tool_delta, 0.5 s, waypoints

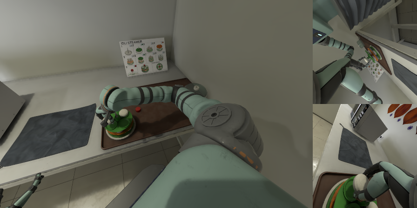R -233 422 286, 0 100 1, -91 0 41, 44, tips 13 11 105, 17 68 105, 3 68 105. L -419 409 36, -34 21 91, -94 0 -35, 81, tips 13 10 103, 18 -89 104, 3 -90 105. Base. Head -44 47. Camera 1549, 0 73 68, 100 -1 0

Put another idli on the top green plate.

R499500502500500499485t501512499i500491499m500497500 L500500500t500500500i500500500m500500500 B500500500
